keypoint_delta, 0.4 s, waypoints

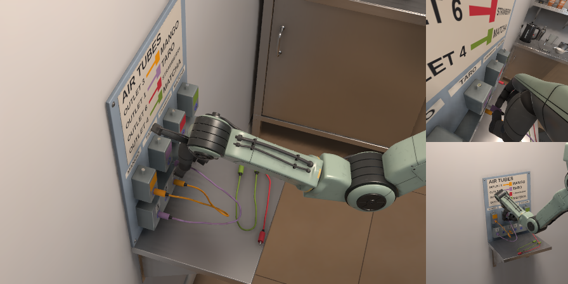R -56 1120 867, -35 93 -7, 30 18 94, 0, tips 22 41 128, 24 67 131, 8 54 75, -14 52 67. Camera 1291, 1 77 64, 100 -1 0

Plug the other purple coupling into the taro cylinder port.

R497498502509502492511504500t503512495i502488493m500500500r500500500
